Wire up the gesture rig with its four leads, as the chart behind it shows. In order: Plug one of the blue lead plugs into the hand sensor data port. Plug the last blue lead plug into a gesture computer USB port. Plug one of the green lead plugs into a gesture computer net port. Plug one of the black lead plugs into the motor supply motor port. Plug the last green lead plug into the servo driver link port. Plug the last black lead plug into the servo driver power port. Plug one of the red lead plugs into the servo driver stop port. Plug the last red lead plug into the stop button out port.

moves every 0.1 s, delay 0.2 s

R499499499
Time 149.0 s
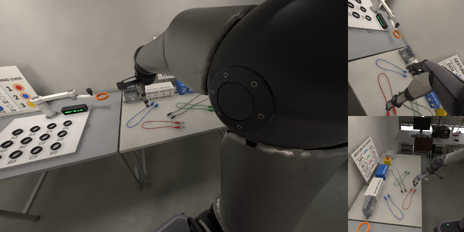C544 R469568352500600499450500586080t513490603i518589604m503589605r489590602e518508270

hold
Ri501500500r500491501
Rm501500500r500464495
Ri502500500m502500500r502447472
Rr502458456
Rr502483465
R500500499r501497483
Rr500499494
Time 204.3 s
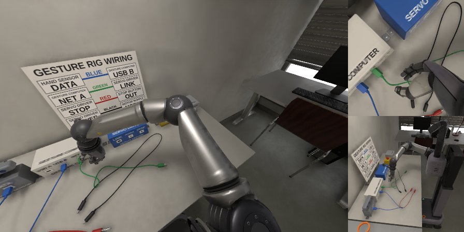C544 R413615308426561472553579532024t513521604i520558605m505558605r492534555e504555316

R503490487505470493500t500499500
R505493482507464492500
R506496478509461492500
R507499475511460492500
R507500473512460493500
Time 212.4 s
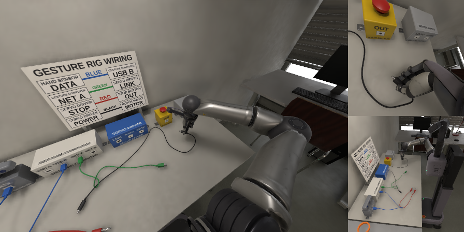C544 R520617352478594472545535582008t512525604i521545606m506546605r492535547e583566303

R557509557512528489500
R553512555512528487500e487494512
R547514551512528486500e479490518
R535514543511526486500e474490521
R523512533509522487500
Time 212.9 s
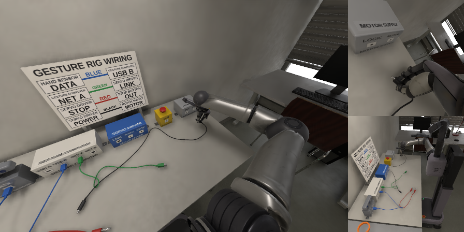C544 R543621375486599494578515561008t512525604i521545606m506546605r492535547e580565305

R512507520506515491500
hold
hold
Rt504523492m499489494r500501499
R500500499501500499500
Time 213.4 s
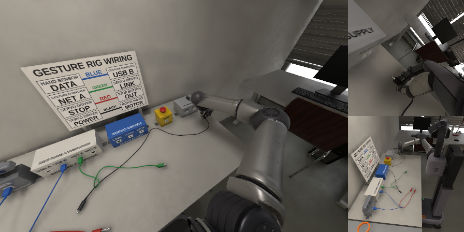C544 R550625384497600503590502544008t512525604i521545606m506546605r492535547e573563311

hold
hold
hold
R496499509
R491500519501500500500
R486501528
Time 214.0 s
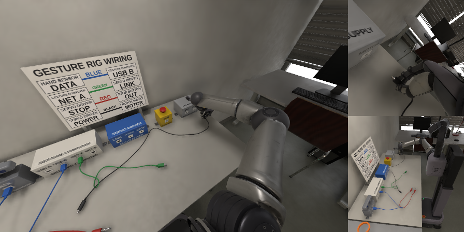C544 R550625384498600504590500544008t512525605i521545606m507546605r492536546e572563311

R482502530501500501500
R483501527501500501500
R485500522
R489499515
R493498510501500500500
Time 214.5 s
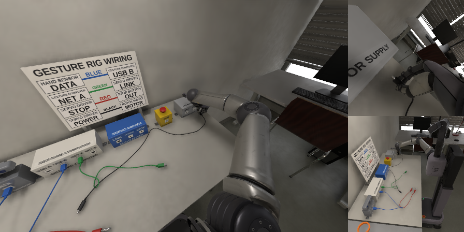C544 R545626395497600505590501544008t512525605i521545606m507546605r492536546e559562318

R496498506
R497498504
R498499502
R499500501
hold
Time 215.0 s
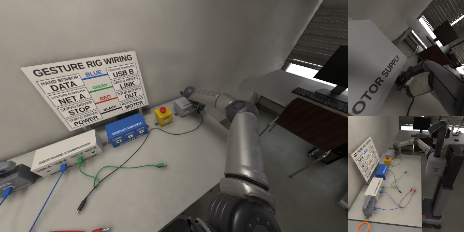C544 R542626399497600505590501544008t512525605i521545606m507546605r492536546e555563320

R499498500t505523491
R499497500
R498496500
R498498500
R498500501
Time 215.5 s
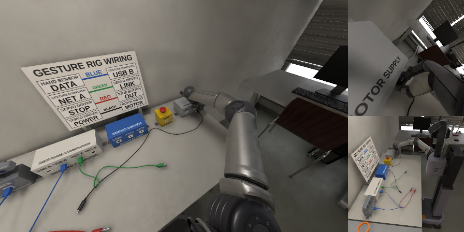C544 R542626400497600505590500544008t513525605i521545606m507546605r492536546e554563320

R499500503
R499501503
R499500503
hold
hold
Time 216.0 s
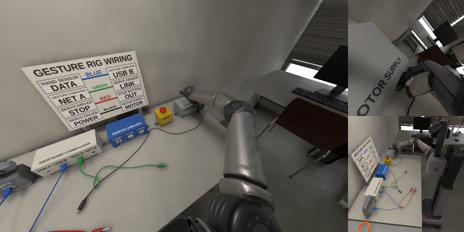C544 R542626400497600505590500544008t512525605i520544605m507546605r492536546e553563321

hold
R497499502t508528489i497488495m498487493
R496498504t508529488i496488494m498486492
R495499505m497486492
R495500506t509529488
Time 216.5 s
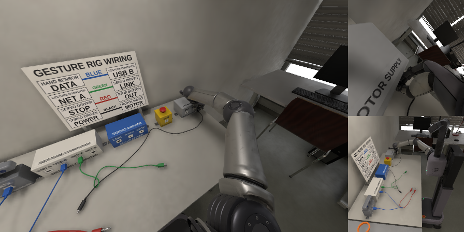C544 R542626401497600505590500544007t511525604i521543605m507546605r492536546e553563321

R495501506i500489495
R494501506
R494500506
R493499507
R494500507
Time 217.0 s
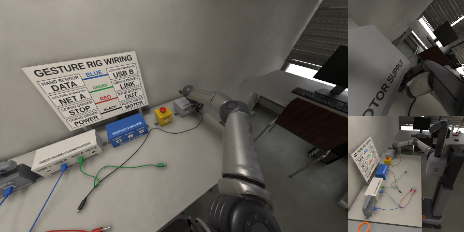C544 R541625403497600505590500544007t508525604i517544605m504547605r492536546e550564323

Rt514529488
R497501503
R499501500t509527489i499488495m501487493
R500501498
R501501497
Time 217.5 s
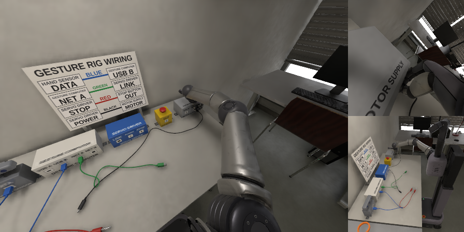C544 R540625403497600505590500544007t507526604i517543605m504546605r492536546e549564323

R502500496i502487494
hold
hold
hold
hold
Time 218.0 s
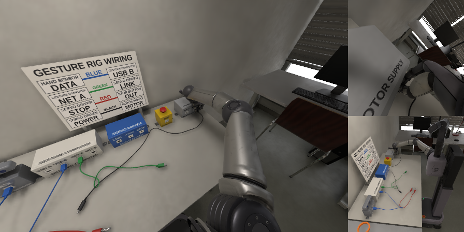C544 R541625401497600506590501544006t507525604i516543605m505546605r492536546e552563321

R499500501t509537480i498482490m498483489
R498500503t507530487i499484492m499486492
Rt502510497i499495498m499495497
R497500502t501498500i499501500m501501500
R498500501t502497500i500503500m501502500
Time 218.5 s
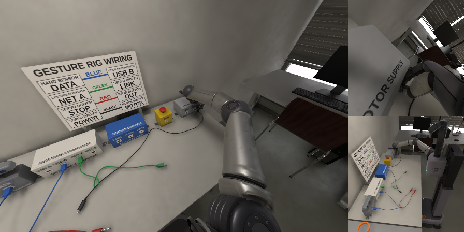C544 R541626402497600506590500544006t506526604i518542605m504546605r492536546e551564322

Rt502497500i499504500m501503500
Rt502496500i499505500m500504500
Rt504490501i500514501m500512500r500499504
Rt504494501i502513501r500497505
Rt504499500r500498506
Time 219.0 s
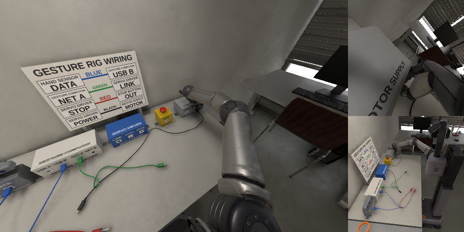C544 R541626402497600506590500544020t508519604i517551605m505553605r492536547e551564322

Ri502504500r500499505
hold
Rr500500502
R500498499
R501496498r500500501
R501492496
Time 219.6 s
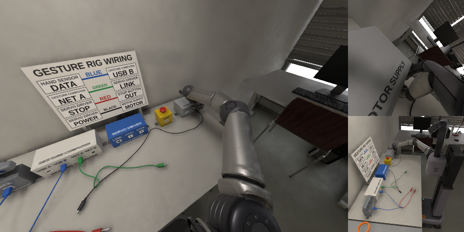C544 R541626402497600506590500544030t512518604i519560606m505560605r492534555e551564322

R502487495
R504483492
R510477483500498500500
R517473472500496499500
R522474463499494499500
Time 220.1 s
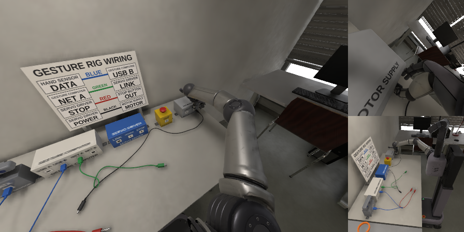C544 R543621400497600506590500544030t512518604i519560606m505560605r492534555e555561320

R522479461499493499500
R514488471499495500500
hold
R501498494
hold
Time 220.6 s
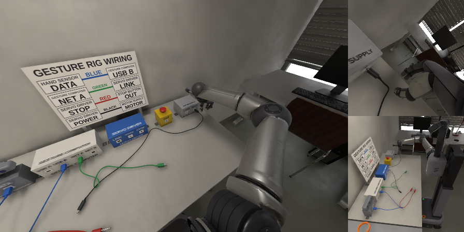C544 R549613388497600505586500551030t512518604i519560606m505560605r492534555e572559311

hold
hold
hold
R492503509i500499500
R485507519t501505500i500496499m500497499r500500499
R479513528t500502501i500499500m500499500r499500500
